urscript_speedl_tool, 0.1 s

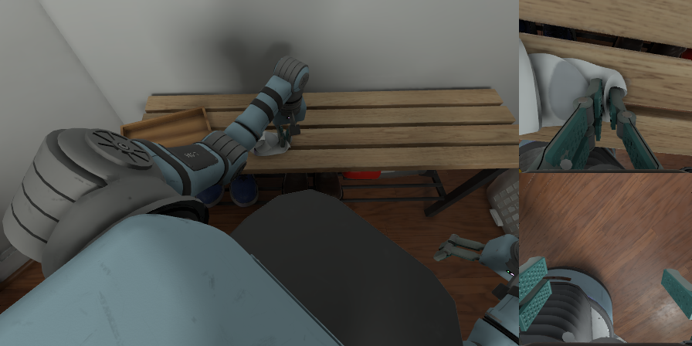R 445 589 91, 0 100 0, 72 0 -69, 120. L 70 605 472, 2 100 3, 98 -2 18, 7. Camera 1079, -1 86 50, 100 1 0

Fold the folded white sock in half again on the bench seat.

speedl(in_tool([0.000, 0.000, 0.000, 0.00, 0.00, 0.00]), a=5) # right
rq_move(0) # right
speedl(in_tool([0.007, 0.002, -0.122, -0.09, 0.15, 0.00]), a=5) # left
rq_move(240) # left
